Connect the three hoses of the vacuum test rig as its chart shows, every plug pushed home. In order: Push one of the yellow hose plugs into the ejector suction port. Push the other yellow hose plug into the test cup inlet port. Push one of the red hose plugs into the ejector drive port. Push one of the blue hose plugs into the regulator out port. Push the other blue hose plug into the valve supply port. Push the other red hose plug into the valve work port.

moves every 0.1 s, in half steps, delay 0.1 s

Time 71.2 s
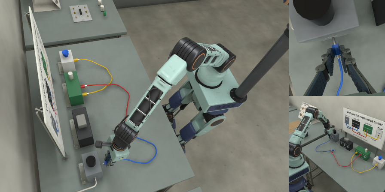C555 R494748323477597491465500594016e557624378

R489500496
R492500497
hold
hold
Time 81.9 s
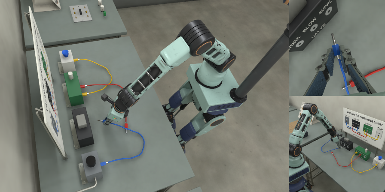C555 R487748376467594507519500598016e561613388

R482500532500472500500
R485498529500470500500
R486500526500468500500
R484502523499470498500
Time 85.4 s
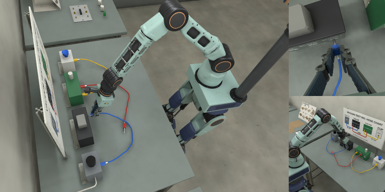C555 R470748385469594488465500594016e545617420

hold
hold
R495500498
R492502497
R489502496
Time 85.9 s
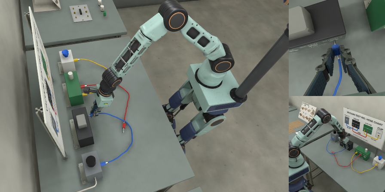C555 R469748385469594489465500594016e545617420

R487500495
R484500494
R484500494
R481500493
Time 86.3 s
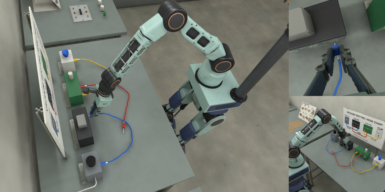C555 R469748384469595489465500594016e544618420

R481498493
R481498493
R481500493
R481500493
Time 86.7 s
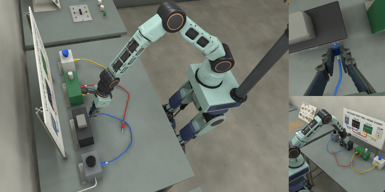C555 R467748384470595489465500594016e543619420

R483498492
R483498492
R481500493
R479500492
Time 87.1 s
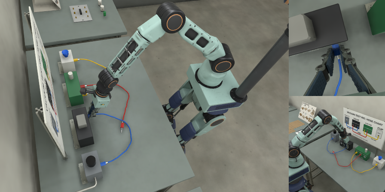C555 R467748384470595489465500594016e543620420

R476500491
R475500489
R473500488
R471500489
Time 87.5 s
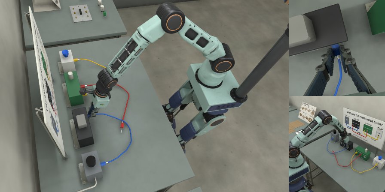C555 R466748384471595489465500594016e542621420

hold
hold
R475500489
R481500491
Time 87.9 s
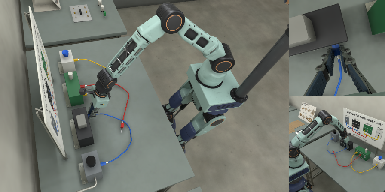C555 R466748384471595490465500594016e542621421

R486500493
R491500495
R495500498
R499500498
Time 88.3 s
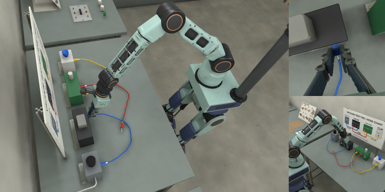C555 R467748384469595489465500594016e543620420

R504500500
R507500501
R508500503
hold
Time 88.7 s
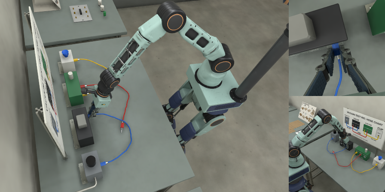C555 R467748384468594488465500594016e544619420

hold
R504500500
R502500499501500497522
hold
R500500500500500500500
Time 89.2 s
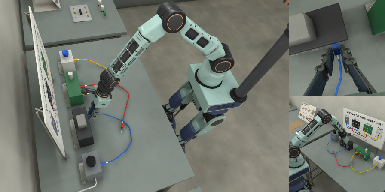C555 R467748383468594488465500594023e543619420

hold
R501496502
R506484504
R511468504
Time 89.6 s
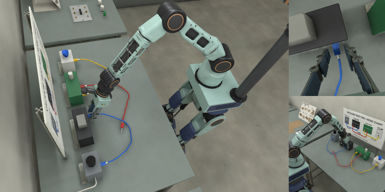C555 R467747384468594488465500594039e544619420

R516454506
R516452506
R511470504
hold
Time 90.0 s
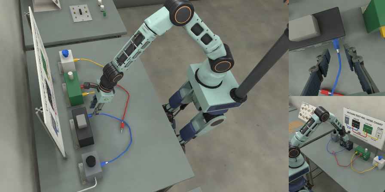C555 R470738385468594488465500594039e549612422

hold
R500502500
R503500501500500500503
R507500501500494500503
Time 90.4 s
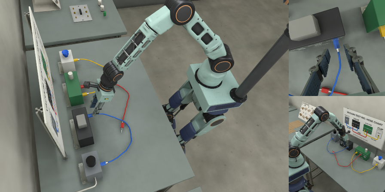C555 R470738385468594488465500594039e549611423

R514500502502488499503
R526500504503482497495
R534498502502476495493
R540500502502470495500
